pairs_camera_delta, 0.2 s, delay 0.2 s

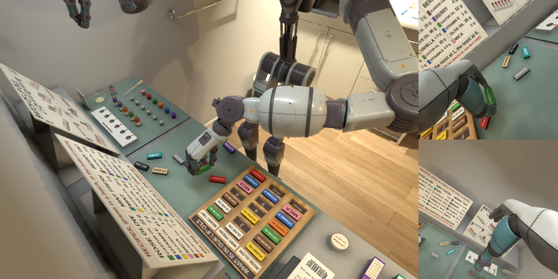R -267 -336 674, 5 70 71, -71 53 -47, 119, tips 21 -13 152, 30 130 154, 6 130 155. L -25 97 904, 4 70 71, 84 -41 35, 33, tips 21 -21 153, 21 -94 154, 9 -54 85. Camera 782, -4 -70 -71

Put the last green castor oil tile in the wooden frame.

R: position x=+1 y=+0 z=+0 rotation rx=+0.0 ry=+0.0 rz=+0.0 | L: position x=+38 y=+31 z=-51 rotation rx=+1.2 ry=+16.9 rz=+17.0 grip=-15 thumb thumb_x=+1 thumb_y=-15 thumb_z=-2 index index_x=+2 index_y=+14 index_z=-2 middle middle_x=+0 middle_y=+0 middle_z=-6
